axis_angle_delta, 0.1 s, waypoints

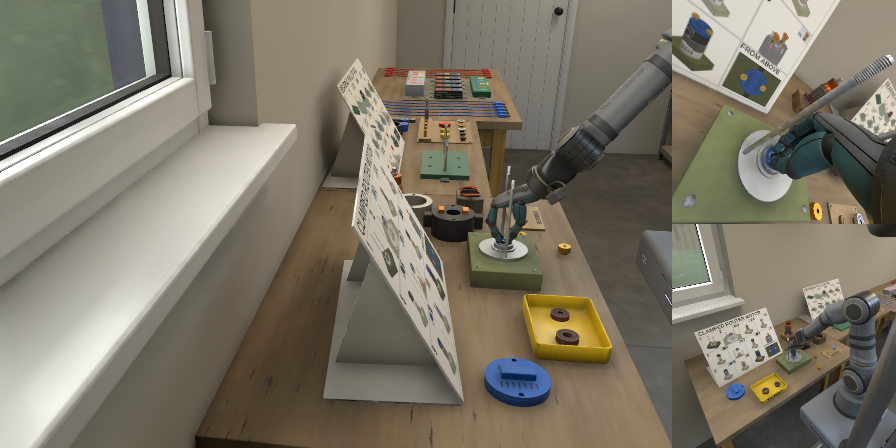R 444 4 66, 1 1 -100, 91 -40 1, 5, tips 13 32 104, 18 49 105, 4 50 105. Base. Camera 573 1120 575, 16 -90 -40, -99 -17 -1

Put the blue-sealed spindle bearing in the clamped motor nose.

position: -0.1 0.0 0.7; rotation: -0.45 0.89 -0.08 0.7; gripper: 2.3; thumb: -0.1 -1.2 0.3; index: 0.1 0.6 0.2; middle: 0.0 0.1 0.1
base: 0.0 0.0 0.0
